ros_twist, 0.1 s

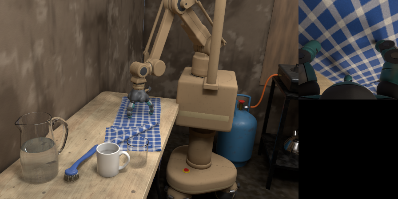R 333 408 26, 0 0 -100, -65 76 0, 116, tips 0 -68 119, 59 34 120, -59 34 120. Camera -14 1713 592, 20 -91 -35, -97 -23 4

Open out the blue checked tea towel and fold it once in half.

twist: {linear: {x: 0.000, y: 0.000, z: -0.016}, angular: {x: 0.00, y: 0.00, z: 0.00}}
gripper: {position: 0.116}
thumb: {thumb_x: 0.000, thumb_y: 0.000, thumb_z: 0.000}
index: {index_x: 0.000, index_y: 0.000, index_z: 0.000}
middle: {middle_x: 0.000, middle_y: 0.000, middle_z: 0.000}
